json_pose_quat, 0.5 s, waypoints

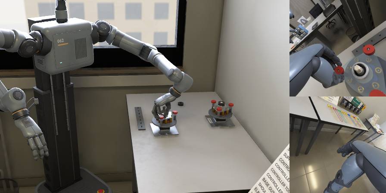R 443 -406 157, 0 0 -100, 100 0 0, 96, tips 17 -13 122, 29 106 123, 6 107 125, -18 107 121. L 539 246 114, 0 -1 -100, 60 80 0, 20, tips 16 -29 123, 25 -66 124, 6 -66 124, -13 -42 57. Base. Camera 1541 -894 883, -64 65 -40, 71 71 1
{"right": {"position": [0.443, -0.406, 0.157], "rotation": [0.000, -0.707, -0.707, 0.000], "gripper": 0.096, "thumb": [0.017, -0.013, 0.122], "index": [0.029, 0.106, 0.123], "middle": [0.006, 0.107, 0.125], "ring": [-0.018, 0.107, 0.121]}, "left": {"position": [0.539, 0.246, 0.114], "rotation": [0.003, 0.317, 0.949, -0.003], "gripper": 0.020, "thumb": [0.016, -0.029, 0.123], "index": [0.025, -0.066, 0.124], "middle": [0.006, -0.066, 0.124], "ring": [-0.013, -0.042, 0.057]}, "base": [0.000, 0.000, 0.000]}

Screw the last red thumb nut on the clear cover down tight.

{"right": {"position": [0.443, -0.405, 0.158], "index": [0.029, 0.106, 0.124]}, "left": {"position": [0.539, 0.247, 0.115], "rotation": [-0.002, 0.512, 0.859, -0.001], "gripper": 0.021, "thumb": [0.016, -0.028, 0.123], "index": [0.025, -0.066, 0.125], "ring": [-0.014, -0.042, 0.057]}}
